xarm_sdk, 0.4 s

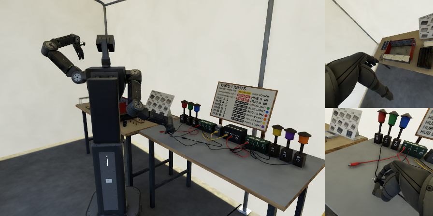R 45 -459 867, 36 34 -87, 69 -72 0, 2, tips 14 28 90, 17 47 92, 5 38 53, -8 36 47, -18 35 43. L 478 305 1445, 0 0 -100, -100 0 0, 81, tips 13 10 103, 18 -89 104, 3 -90 105, -11 -90 102, -24 -88 86. Base. Camera -1611 -324 1570, 96 -5 -28, -6 -100 0
right.set_servo_cartesian([45.3, -458.6, 867.2, 179.8, -29.5, 43.9])
right.set_gripper_position(21)
right.move_thumb(14.3, 27.6, 90.3)
right.move_index(16.8, 46.8, 91.9)
right.move_middle(5.3, 37.7, 52.8)
right.move_ring(-8.2, 35.6, 47.1)
right.move_little(-18.5, 35.2, 42.6)
left.set_servo_cartesian([478.4, 305.4, 1445.0, 180.0, -0.1, -90.0])
left.set_gripper_position(850)
left.move_thumb(12.7, 10.4, 103.3)
left.move_index(17.7, -89.0, 104.2)
left.move_middle(3.3, -89.5, 105.2)
left.move_ring(-10.6, -90.1, 102.1)
left.move_little(-23.6, -87.9, 85.7)
base.move(0.0, 0.0, 0.0)

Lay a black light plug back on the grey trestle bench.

right.set_servo_cartesian([43.1, -456.8, 836.7, 180.0, -27.0, 44.1])
right.set_gripper_position(0)
right.move_thumb(16.0, 36.5, 86.8)
right.move_index(17.3, 38.0, 86.4)
right.move_ring(-8.3, 35.7, 46.9)
right.move_little(-18.1, 34.8, 43.4)
left.set_servo_cartesian([478.6, 305.4, 1445.0, 180.0, 0.0, -90.0])
base.move(0.0, -0.1, 0.0)
